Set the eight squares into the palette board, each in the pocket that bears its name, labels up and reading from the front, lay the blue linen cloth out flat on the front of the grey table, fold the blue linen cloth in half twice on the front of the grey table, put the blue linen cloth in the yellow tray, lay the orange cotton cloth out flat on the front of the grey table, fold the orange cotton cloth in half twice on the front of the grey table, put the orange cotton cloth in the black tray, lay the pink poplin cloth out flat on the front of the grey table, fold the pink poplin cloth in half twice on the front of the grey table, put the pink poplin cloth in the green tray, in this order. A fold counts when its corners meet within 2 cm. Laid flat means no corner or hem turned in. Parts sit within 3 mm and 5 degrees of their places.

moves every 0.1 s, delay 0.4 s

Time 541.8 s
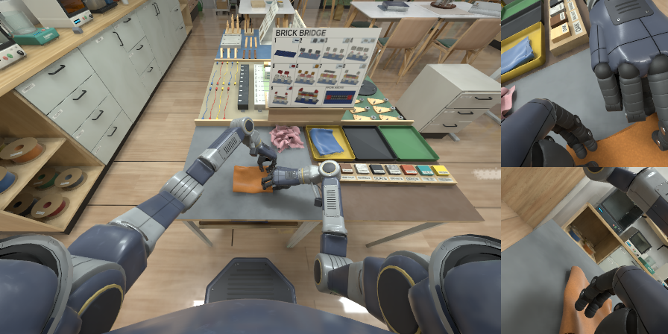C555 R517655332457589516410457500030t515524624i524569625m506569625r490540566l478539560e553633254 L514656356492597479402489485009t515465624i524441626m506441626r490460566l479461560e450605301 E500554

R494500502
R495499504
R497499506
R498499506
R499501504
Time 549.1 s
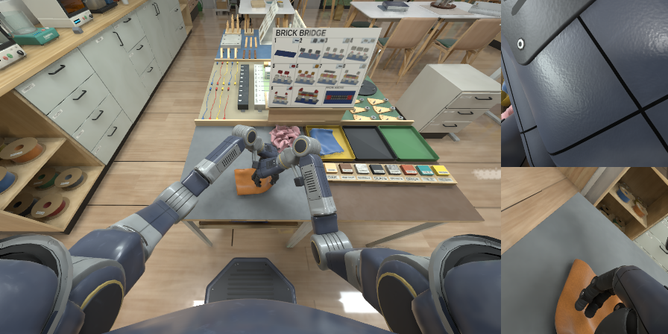C555 R513649334500600503400500500029t515525624i524569625m506569625r490540566l478539560e553629268 L516656362491599511402493482008t515465624i524442625m506442625r490460566l479461560e445611296 E500554

R500507497
R500509497
R500510496
R500509496t501501499
R499507497
R499506497 Li500499501
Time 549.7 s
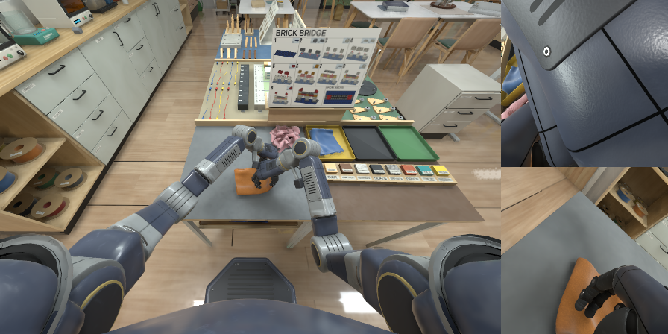C555 R513652334499600503400499500030t516524625i524569625m506569625r490540566l478539560e553629267 L516657362491599511402493482009t515465624i524442625m506442625r490460566l479461560e445611296 E500554

R500505498t501500500
R500503499
Rt502500500
hold
Rt502500500
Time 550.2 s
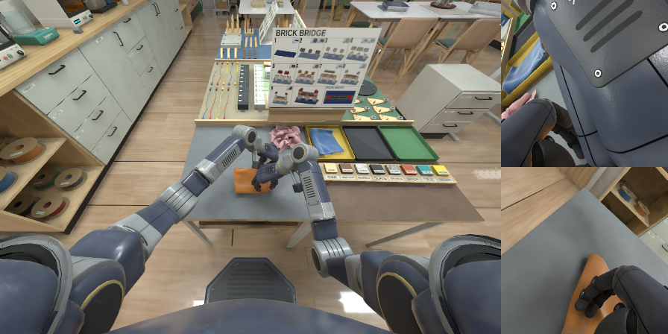C555 R512656332499600503400499500029t515525624i524569625m506569625r490540566l478539560e553630264 L516657362490599511402493482009t515465624i524442625m506442625r490460566l479461560e445611296 E500554

Rt499496500
Rt496480500
Rt496480501 Li501498500
R500501499t498484500
Rt499490500
Rt499491499
hold
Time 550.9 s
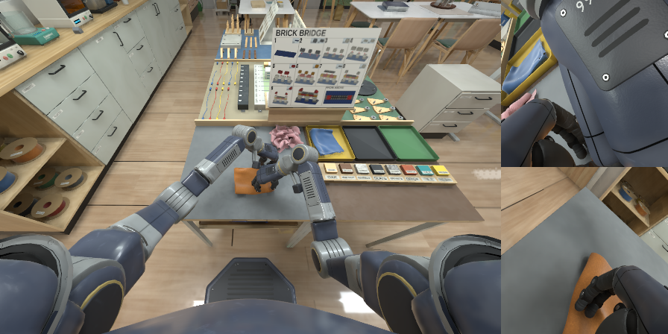C555 R513657332499600503400499500041t512513625i524569625m506569625r490540566l478539560e553630264 L516657362491599511402493482008t515465624i523442626m506442625r490460566l479461560e445611296 E500554

Li500499501
hold
hold
R501498499
R503495499
